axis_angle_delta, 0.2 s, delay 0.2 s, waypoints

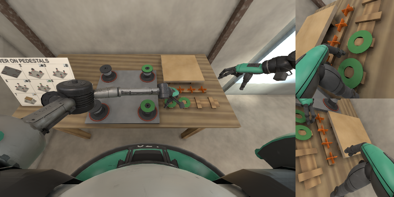R 464 -465 155, 0 0 -100, 71 70 0, 96, tips 15 -12 123, 24 106 124, 6 106 126, -10 40 66, -21 39 59. L 426 -155 12, -1 0 -100, -70 71 0, 96, tips 15 12 123, 24 -104 125, 6 -106 125, -10 -40 66, -22 -40 59. Base. Head 0 55. Camera 97 0 577, 52 0 -85, 0 -100 0

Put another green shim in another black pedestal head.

right position: 0.0 0.0 0.1; rotation: 0.19 -0.98 -0.06 0.2; thumb: 0.0 0.1 0.0; index: 0.0 0.0 0.0; middle: 0.0 0.0 0.0; ring: 0.0 0.0 -0.1; little: 0.0 0.0 0.0
left position: 0.0 0.0 -1.1; rotation: -0.08 0.11 0.99 0.5; thumb: 0.0 -0.1 0.0; index: 0.0 -0.1 0.0; middle: 0.0 -0.1 0.0; ring: 0.0 0.0 0.0; little: 0.0 0.0 0.0
base: 0.0 0.0 0.0
